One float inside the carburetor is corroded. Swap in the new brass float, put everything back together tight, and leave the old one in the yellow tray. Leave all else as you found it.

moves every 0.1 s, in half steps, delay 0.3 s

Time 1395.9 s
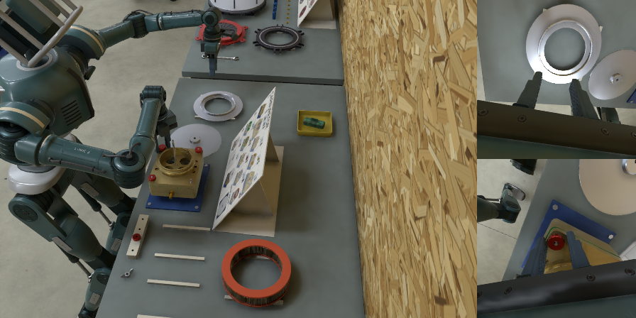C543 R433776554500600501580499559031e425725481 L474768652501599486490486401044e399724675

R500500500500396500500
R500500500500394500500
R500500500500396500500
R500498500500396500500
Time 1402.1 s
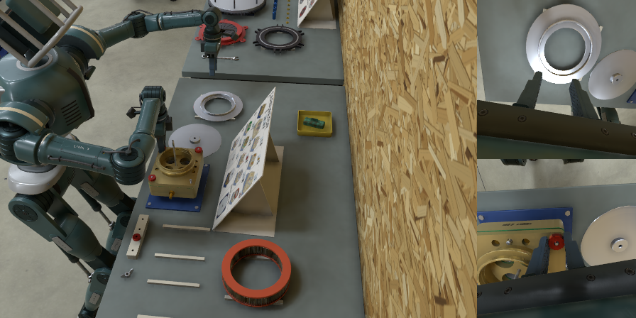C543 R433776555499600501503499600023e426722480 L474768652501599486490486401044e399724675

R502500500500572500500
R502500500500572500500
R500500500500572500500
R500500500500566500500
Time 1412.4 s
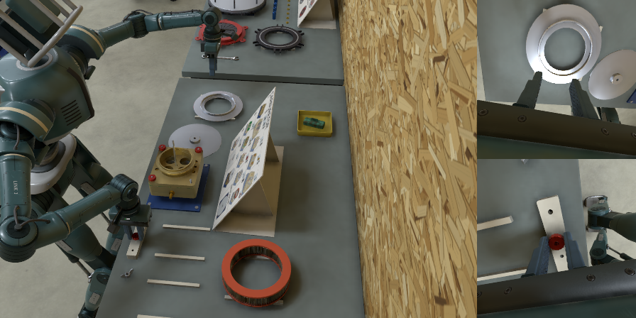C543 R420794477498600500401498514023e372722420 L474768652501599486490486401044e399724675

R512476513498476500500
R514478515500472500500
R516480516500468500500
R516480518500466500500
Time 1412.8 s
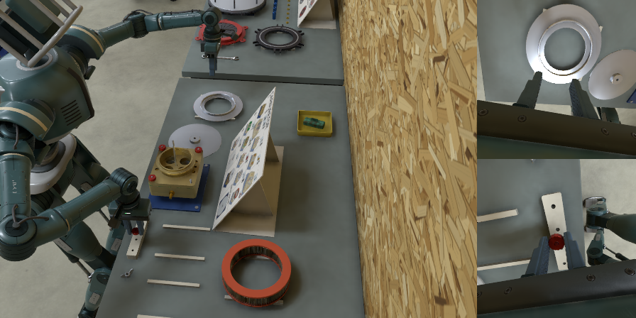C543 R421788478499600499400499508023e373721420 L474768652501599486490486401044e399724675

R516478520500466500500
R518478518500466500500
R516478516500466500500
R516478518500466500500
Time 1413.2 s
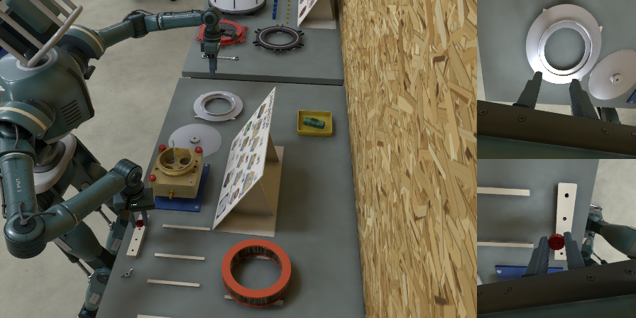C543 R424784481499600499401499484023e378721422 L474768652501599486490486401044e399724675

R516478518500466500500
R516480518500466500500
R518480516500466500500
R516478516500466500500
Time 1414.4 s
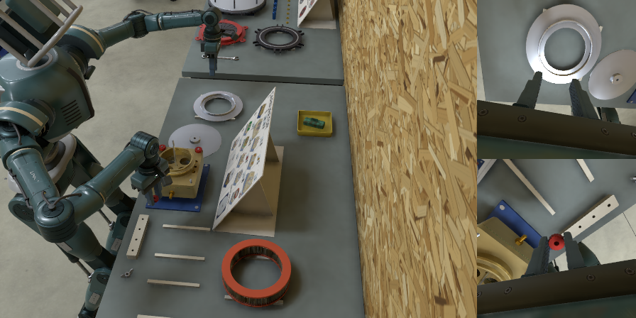C543 R435770493500600498444498417023e394717430 L474768652501599486490486401044e399724675

R525492525500462498500
R525494525500462498500
R525494523500462500500
R525492523500462500500
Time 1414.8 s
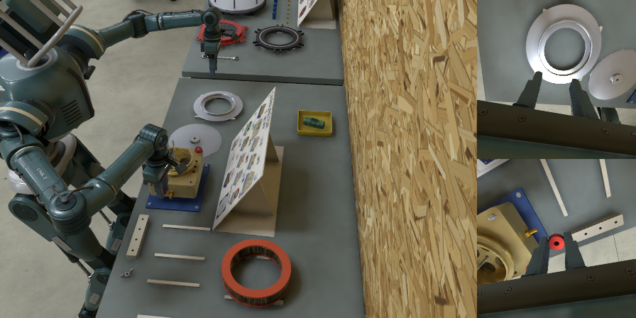C543 R440768498500600498470498405023e401716435 L474768652501599486490486401044e399724675

R525492525502462500500
R525492525502462500500
R525492523500464500500
R525494525500464498500
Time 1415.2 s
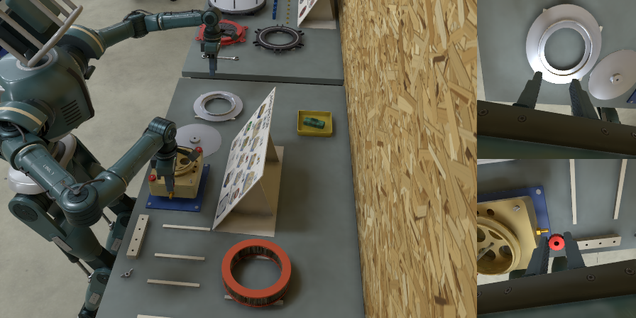C543 R446767503501600498499498400023e406716441 L474768652501599486490486401044e399724675

R525494525500462498500
R525494523500462500500
R525494523500464500500
R521496524500466500500
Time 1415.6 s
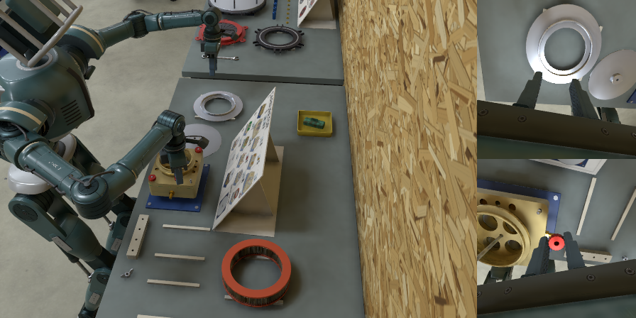C543 R452765509502600499528499404023e411715446 L474768652501599486490486401044e399724675

R518498520500470500500
R514502513500480498500
R507506507500488498500
R502508502
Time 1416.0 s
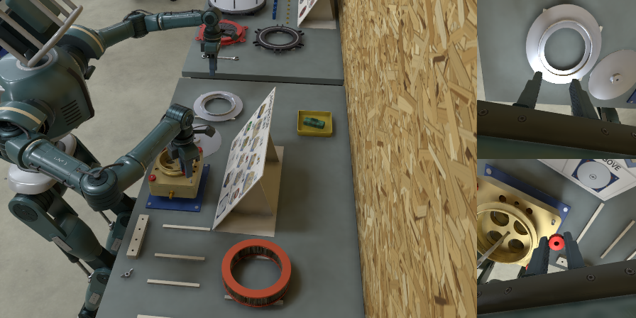C543 R457764514501600500553499415023e416714452 L474768652501599486490486401044e399724675

hold
R500502500
hold
hold
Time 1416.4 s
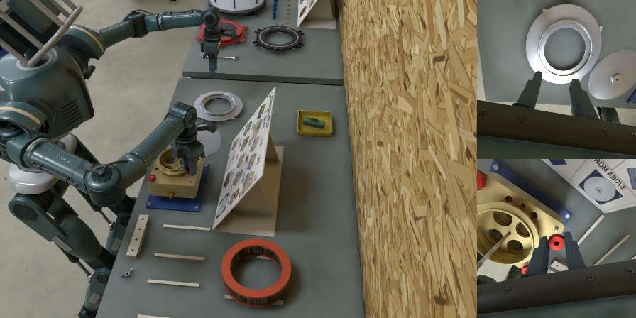C543 R459765516502600500562498422023e417714455 L474768652501599486490486401044e399724675

R500502500
R500504500
R500508502
R500510502
R500512500
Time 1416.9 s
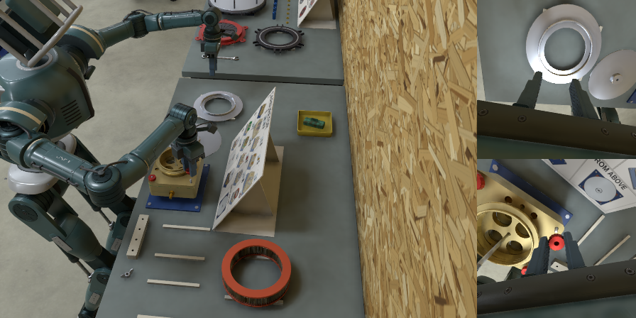C543 R459766516502600500562499422023e417715455 L474768652501599486490486401044e399724675

R500516500
R500518500
R500516500
R500514500
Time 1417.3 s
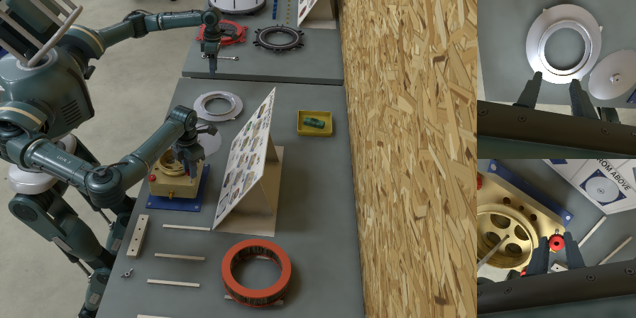C543 R459768516502600500562499422023e417716455 L474768652501599486490486401044e399724675

R502514500
R502512500
R500510500
R498506500
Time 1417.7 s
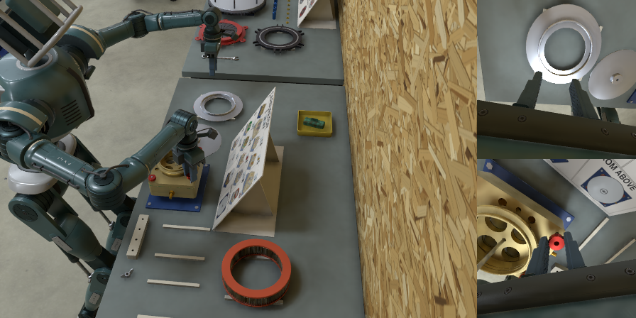C543 R459771516502600500562499422023e417717455 L474768652501599486490486401044e399724675

R500508500
R500510500
R500506502
R502506502
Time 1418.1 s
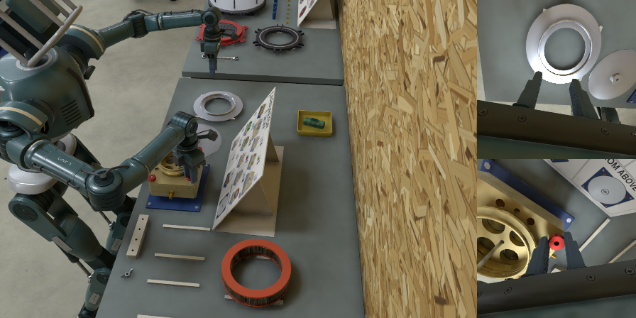C543 R459773516502600500562498422023e417718455 L474768652501599486490486401044e399724675

hold
R500502500
R500502500
hold
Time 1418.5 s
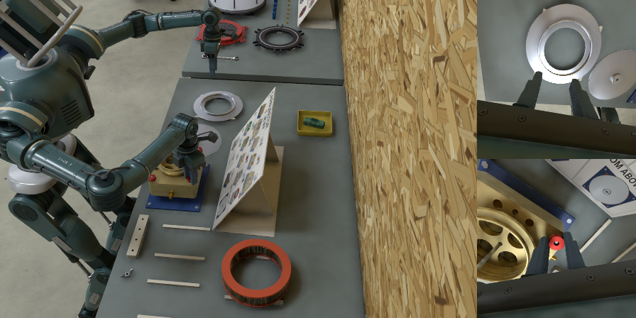C543 R459775516502600500562499422023e417719455 L474768652501599486490486401044e399724675

hold
R500502500
R500504500
R500504500500510500500
R502502502500524500500
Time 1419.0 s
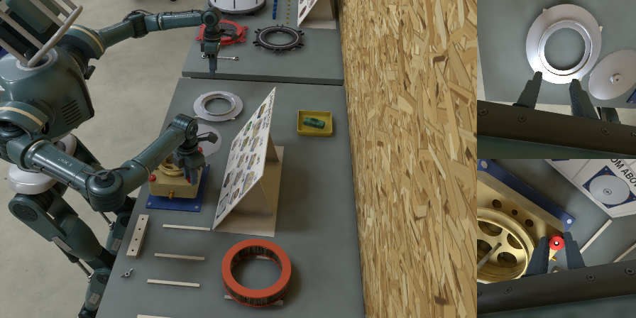C543 R459775516502600500562499422023e417719455 L474768652501599486490486401044e399724675

R502502502500548500500
R500502502500570500500
R500502502500586500500
R500502502500598500500
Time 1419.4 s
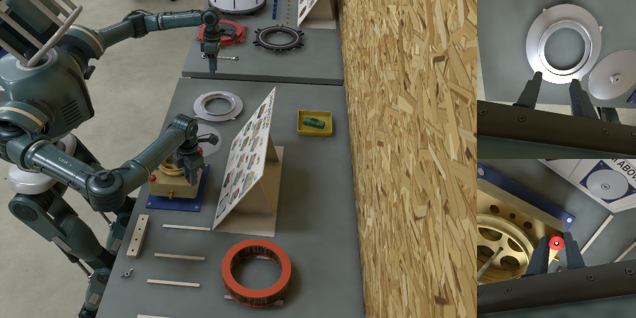C543 R459775516502600499551498414023e417719455 L474768652501599486490486401044e399724675

R500502502502604500500e500500500
R500502502502604500500
R500502502500604500500
R500502502500602500500
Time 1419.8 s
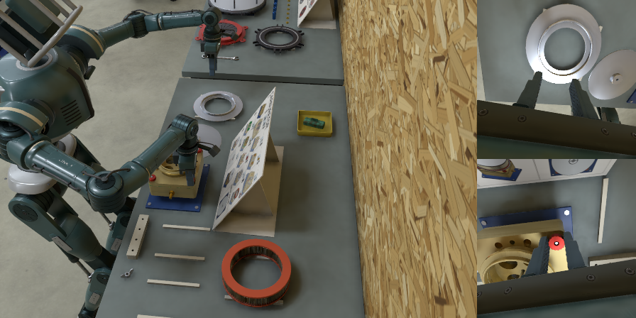C543 R459775516501600498486498401023e417721455 L474768652501599486490486401044e399724675

R502502504502602500500
R502502504502602500500
R502502504500602500500
R502502504500604500500
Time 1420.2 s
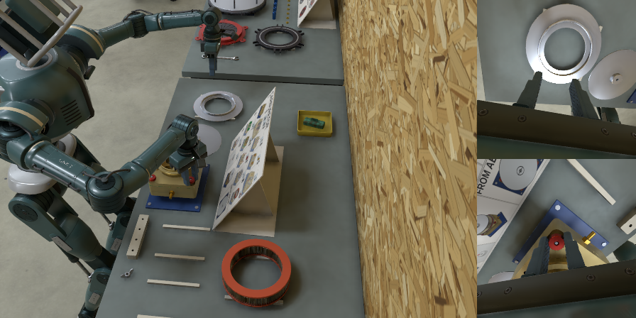C543 R459775517499600498420498440023e417721455 L474768652501599486490486401044e399724675

R502502504502604498500
R502502504502602498500
R502502504500602500500
R502502504500604500500
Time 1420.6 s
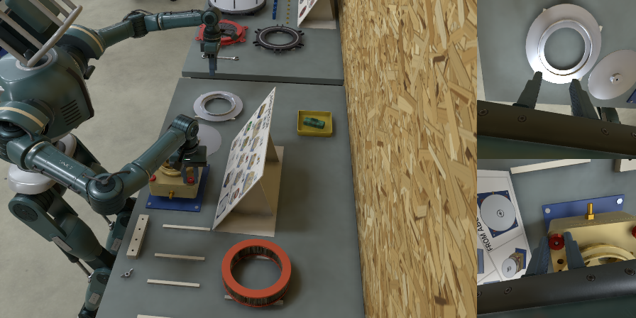C543 R460775517498600499401498514023e416723455 L474768652501599486490486401044e399724675

R504502504500604498500
R504500504500602498500
R504502504500602498500
R504502502500604498500
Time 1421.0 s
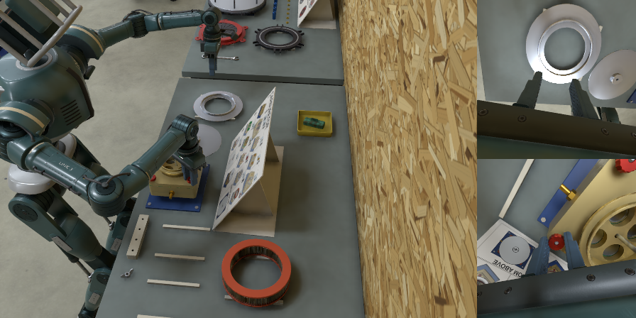C543 R460775517498600500440499580023e416725456 L474768652501599486490486401044e399724675

R504502502500604498500
R504500502500602498500
R504500502500602498500
R504500502500604498500
